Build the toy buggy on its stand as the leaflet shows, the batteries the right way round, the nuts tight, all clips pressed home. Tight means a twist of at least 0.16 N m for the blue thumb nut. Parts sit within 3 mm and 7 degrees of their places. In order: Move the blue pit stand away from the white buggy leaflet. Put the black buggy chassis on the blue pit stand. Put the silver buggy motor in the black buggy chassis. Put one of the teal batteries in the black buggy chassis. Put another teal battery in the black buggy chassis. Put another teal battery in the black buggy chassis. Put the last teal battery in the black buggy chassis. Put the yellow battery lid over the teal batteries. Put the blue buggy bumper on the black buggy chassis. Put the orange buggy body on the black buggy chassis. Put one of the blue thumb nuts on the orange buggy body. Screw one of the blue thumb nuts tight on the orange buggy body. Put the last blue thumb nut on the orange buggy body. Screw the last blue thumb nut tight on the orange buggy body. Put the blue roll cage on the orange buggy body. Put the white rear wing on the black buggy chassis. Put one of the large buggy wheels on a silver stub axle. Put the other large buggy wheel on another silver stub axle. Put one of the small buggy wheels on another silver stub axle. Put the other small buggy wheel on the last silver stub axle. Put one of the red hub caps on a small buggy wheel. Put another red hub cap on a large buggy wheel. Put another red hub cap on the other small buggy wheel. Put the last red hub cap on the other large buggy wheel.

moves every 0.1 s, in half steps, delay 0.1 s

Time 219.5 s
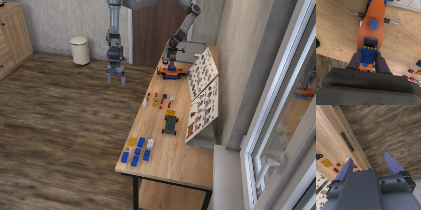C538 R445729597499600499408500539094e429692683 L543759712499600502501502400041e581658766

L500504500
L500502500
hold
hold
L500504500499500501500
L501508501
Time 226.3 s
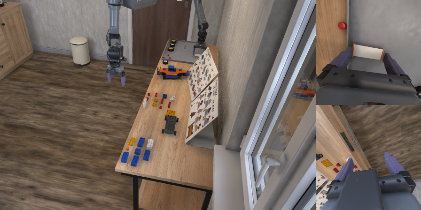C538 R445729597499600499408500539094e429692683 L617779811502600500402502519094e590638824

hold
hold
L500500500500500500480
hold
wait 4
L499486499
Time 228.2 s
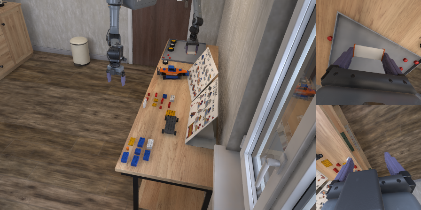C538 R445729597499600499408500539094e429692683 L591761786502600501401502488085e590628830

L420482424500454500500
L421486426500454500500
L424490423500452500500
L424490423499452501500e510538428
L423486424499450501500
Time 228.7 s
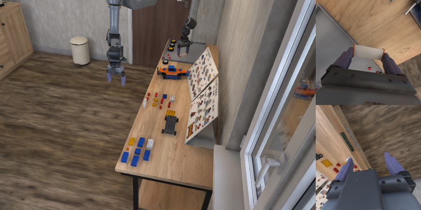C538 R445729597499600499408500539094e429692683 L567756763501600502418502443085e593639813

L423482424501450501500
L421482426501452501500
L421482423500452500500
L420482421500454500500
L420486419500456500500
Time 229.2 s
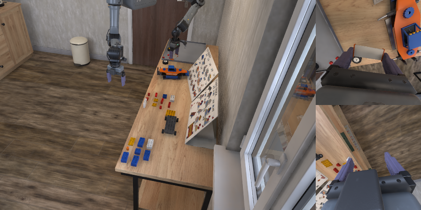C538 R445729597499600499408500539094e429692683 L545751743500600501453501412085e590652789

L422492417501458499500e460540385
L420504419503460500500e457524376
L423518422500464500500e448522390
L430524429500470500500
L437526441500476500500
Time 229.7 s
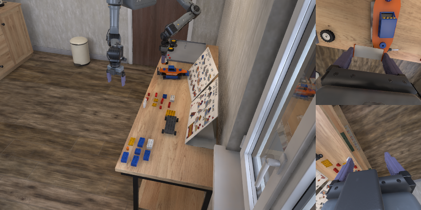C538 R445729597499600499408500539094e429692683 L522753721500600502488502401085e576661759

L452522454500482500500
L469514469497490500500
L484508485497496500500
L496504496500498500500
hold
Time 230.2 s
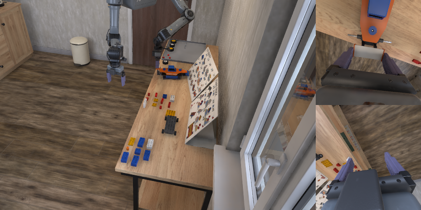C538 R445729597499600499408500539094e429692683 L512757711499600502500502400085e568665753

hold
hold
hold
L500506500500500503500
L500512500498500507500
L500512500
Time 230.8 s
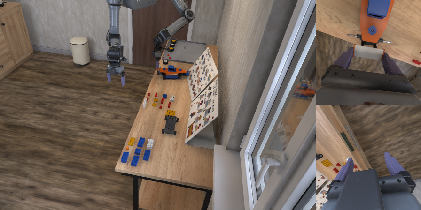C538 R445729597499600499408500539094e429692683 L512758711498600502500502400085e569665754

L500508500500500503500
L500506500
L500506500
hold
L500502500
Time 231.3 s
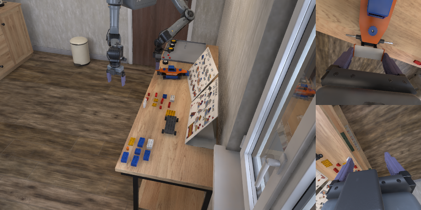C538 R445729597499600499408500539094e429692683 L513760711496600501500501400085e569666755

hold
hold
L500502500
L500506500500498500500
L500508500
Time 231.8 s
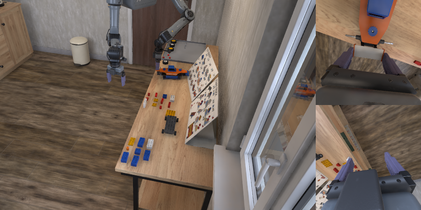C538 R445729597499600499408500539094e429692683 L513761711496600501501501400085e569666755

L500508500
hold
hold
L501500501
L501496501
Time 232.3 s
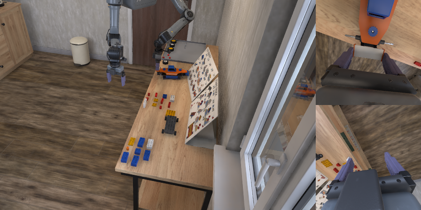C538 R445729597499600499408500539094e429692683 L513761711496600501501502400085e568666755

hold
hold
L500498500500500500514
hold
hold
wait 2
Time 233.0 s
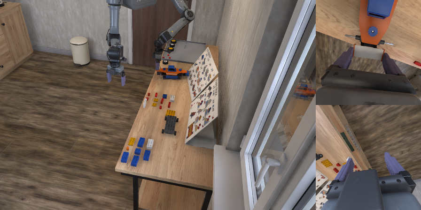C538 R445729597499600499408500539094e429692683 L513761711496600501501501400094e568666755

L500500500
L500498500
L501478507
L503460519
L513462547
L522472577
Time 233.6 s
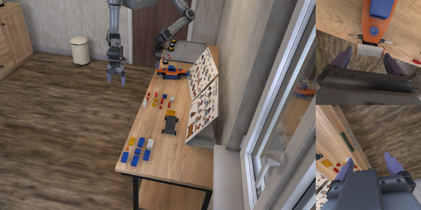C538 R445729597499600499408500539094e429692683 L513755714496600501501501400094e573664759

L530486600
L531496610e546486588
L529500615e542482597
L527502616e535478609
L529506620501498499500e529472620
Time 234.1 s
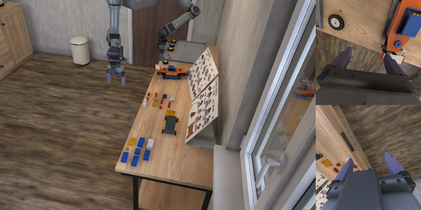C538 R445729597499600499408500539094e429692683 L521752740496600501501501400094e583661778

L531506623502496496500e521464627
L534510620500488489500e510462621
L536514619502478479500e501466608
L534516618503470470500e492472586
L532518617506464465500e495480551
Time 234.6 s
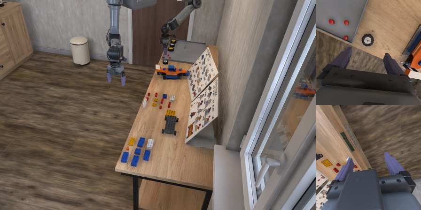C538 R445729597499600499408500539094e429692683 L530755774505600503511502401094e587652811

L536518622512458462500e495496521
L540520623515456460500e485510519
L539524622517456460500
L534524626520458463500
L530522624521460467500
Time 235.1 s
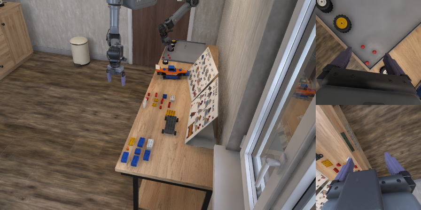C538 R445729597499600499408500539094e429692683 L541761812538589526553502415094e580653827

L530520619522464471500
L525520607519472480500
L517522587515478486500
L513518556510486491500
L507510531506494495500
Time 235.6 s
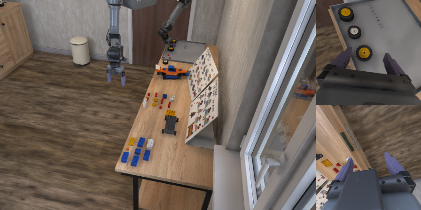C538 R445729597499600499408500539094e429692683 L547766840545573551574502433094e568654842

L505506512
hold
hold
hold
L500500500500498500500
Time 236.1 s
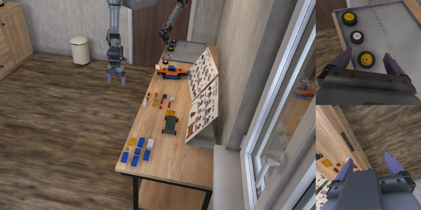C538 R445729597499600499408500539094e429692683 L548767844545571554576501435094e566654843

hold
hold
hold
L500500500500500500480
hold
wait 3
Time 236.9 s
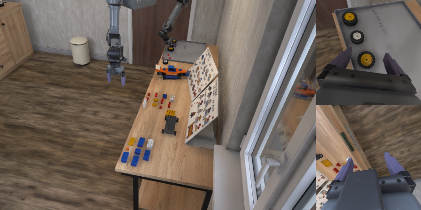C538 R445729597499600499408500539094e429692683 L548767844545571555577501436083e566654844

hold
L499502499
L499520499499502501500
L500536497
L503540497
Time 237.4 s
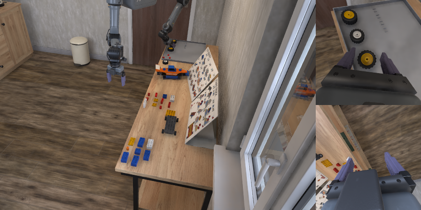C538 R445729597499600499408500539094e429692683 L548771844545571554576501435074e565657842

L500538500
L499530501
L497524500
L499514499
hold
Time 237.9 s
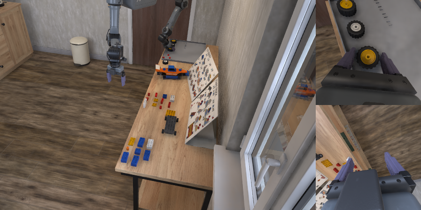C538 R445729597499600499408500539094e429692683 L548779844545571554576501435074e562662839

hold
hold
hold
L500500500499500499479
hold
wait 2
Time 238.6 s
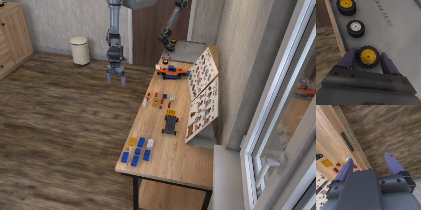C538 R445729597499600499408500539094e429692683 L548779844545571553576501435074e562662839

hold
hold
L499496499
L502478493
L508458482
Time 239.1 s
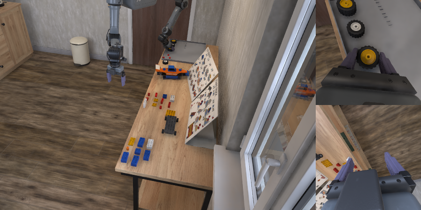C538 R445729597499600499408500539094e429692683 L548777843545572553576501435063e563661840

L520454457496500504500
L530460429490500507500
L538470405481498509500
L539478391471496513500
L532482381464496517500
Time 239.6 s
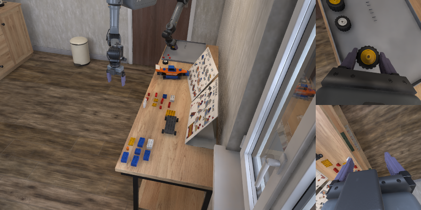C538 R445729597499600499408500539094e429692683 L556767822538582543577497436063e565652846

L521484372458494517500
L510488366450492516500
L497490367443490517500
L483488369437486517500
L467484370433484518500
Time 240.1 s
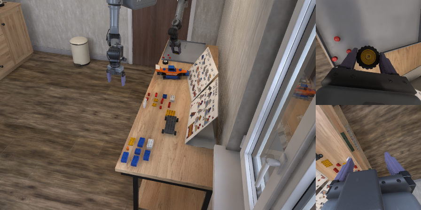C538 R446729597499600499408500539094e429692683 L557764785521598500584482449063e565649848

L449486376433482515500
L437488384434480511500
L427490396439480507500
L419492406446480506500
L412492415453480505500
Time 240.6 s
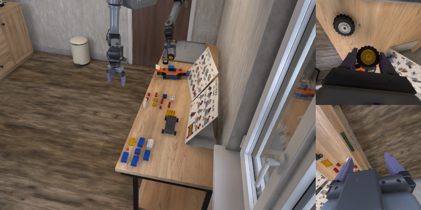C538 R445729597499600499408500539094e429692683 L541761756515586452593471477063e558656849

L407494425459482502500
L412498440470486500500
L426500454479490500500
L446502471487494501500
L467502484493496501500
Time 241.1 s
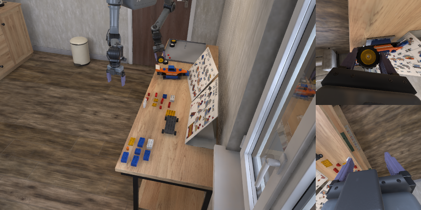C538 R445729597499600499408500539094e429692683 L518760738521569430595470499063e535672844

L483502494
hold
hold
L500500500
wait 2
L506518500
L513540499
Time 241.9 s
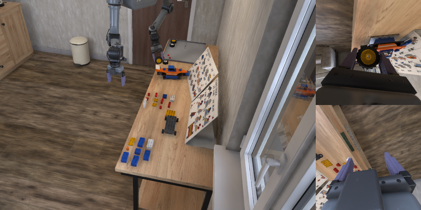C538 R445729597499600499408500539094e429692683 L515761736521567429595470500063e531675843

L517552498500502500500
L514554498e507516478
L510540496
L505520493
L500508497499500501500
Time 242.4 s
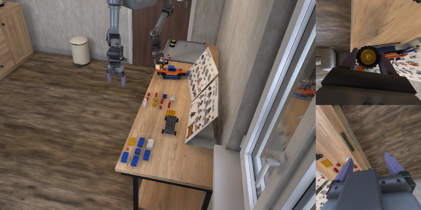C538 R445729597499600499408500539094e429692683 L519773735521567429595470499063e531679837

hold
hold
L500498500
hold
hold
hold
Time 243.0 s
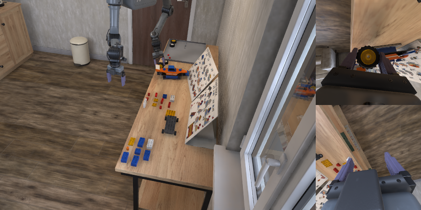C538 R445729597499600499408500539094e429692683 L519774735521567428595470500063e531679837

L501500499
L505500493501500499500
L506500489
hold
L502500496
L500500494
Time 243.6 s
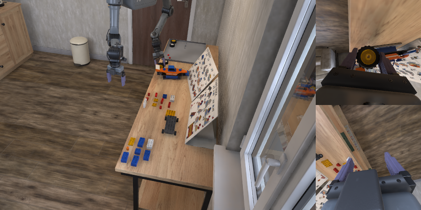C538 R445729597499600499408500539094e429692683 L520774733521567429595470499063e531680836

L500500492
L502500493
L502500493
L502500490
L503500489
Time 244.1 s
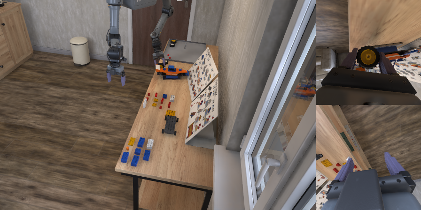C538 R445729597499600499408500539094e429692683 L520774732521567429595470499063e531680835

L503500500
hold
hold
hold
hold
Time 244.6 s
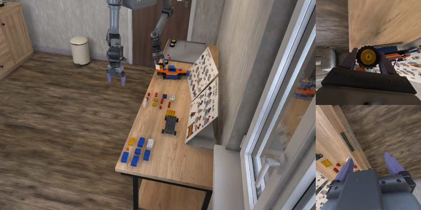C538 R445729597499600499408500539094e429692683 L520774732521567429595470499063e531680835

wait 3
L503498497
L503498494
L503498492
L502498490
L500500497500500500500
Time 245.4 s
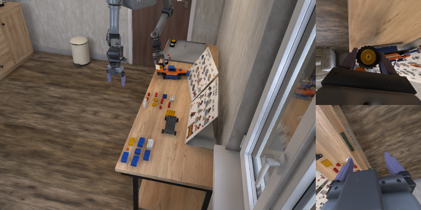C538 R445729597499600499408500539094e429692683 L520774732521567429595470499063e531680835

L501500499
hold
hold
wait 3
L501498507
L501492516
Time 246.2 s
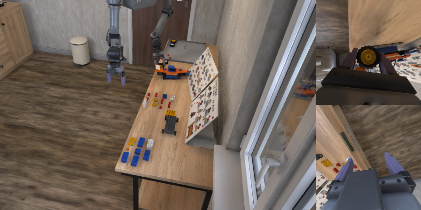C538 R445729597499600499408500539094e429692683 L520774732520567429595470499063e531680836

L494478517497500500500
L485464511
L480452505
L483450502
L489464502
